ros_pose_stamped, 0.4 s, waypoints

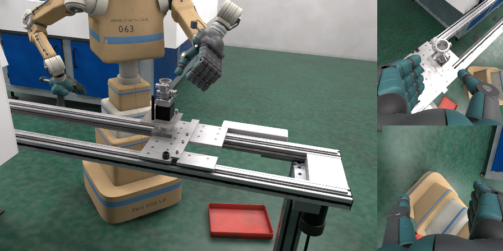R -73 -306 636, -37 24 -90, -65 62 44, 156, tips 0 -96 181, 43 93 184, 14 93 184, -14 93 184, -43 93 184. L 648 -22 972, 4 -62 -79, -100 -7 1, 92, tips 0 60 181, 43 -58 184, 14 -58 184, -14 -58 184, -43 -58 184. Camera 1680 -661 1367, -76 48 -44, 51 86 5
right_pose: {position: {x: -0.0728, y: -0.3063, z: 0.6361}, orientation: {x: 0.393, y: -0.891, z: -0.190, w: 0.124}}
right_gripper: {position: 0.1564}
right_thumb: {thumb_x: 0.0000, thumb_y: -0.0959, thumb_z: 0.1806}
right_index: {index_x: 0.0427, index_y: 0.0929, index_z: 0.1836}
right_middle: {middle_x: 0.0142, middle_y: 0.0929, middle_z: 0.1836}
right_ring: {ring_x: -0.0142, ring_y: 0.0929, ring_z: 0.1836}
right_little: {little_x: -0.0427, little_y: 0.0929, little_z: 0.1836}
left_pose: {position: {x: 0.6477, y: -0.0217, z: 0.9723}, orientation: {x: 0.691, y: -0.645, z: 0.236, w: 0.225}}
left_gripper: {position: 0.0920}
left_thumb: {thumb_x: 0.0000, thumb_y: 0.0601, thumb_z: 0.1805}
left_index: {index_x: 0.0427, index_y: -0.0577, index_z: 0.1836}
left_middle: {middle_x: 0.0142, middle_y: -0.0577, middle_z: 0.1836}
left_ring: {ring_x: -0.0142, ring_y: -0.0577, ring_z: 0.1836}
left_little: {little_x: -0.0427, little_y: -0.0577, little_z: 0.1836}

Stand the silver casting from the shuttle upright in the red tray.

right_pose: {position: {x: -0.0728, y: -0.3062, z: 0.6361}, orientation: {x: 0.393, y: -0.891, z: -0.190, w: 0.124}}
right_thumb: {thumb_x: 0.0000, thumb_y: -0.0958, thumb_z: 0.1806}
right_index: {index_x: 0.0427, index_y: 0.0928, index_z: 0.1837}
right_middle: {middle_x: 0.0142, middle_y: 0.0928, middle_z: 0.1837}
right_ring: {ring_x: -0.0142, ring_y: 0.0928, ring_z: 0.1837}
right_little: {little_x: -0.0427, little_y: 0.0928, little_z: 0.1837}
left_pose: {position: {x: 0.6365, y: -0.0589, z: 0.9900}, orientation: {x: 0.661, y: -0.672, z: 0.238, w: 0.233}}
left_gripper: {position: 0.0937}
left_thumb: {thumb_x: 0.0000, thumb_y: 0.0608, thumb_z: 0.1805}
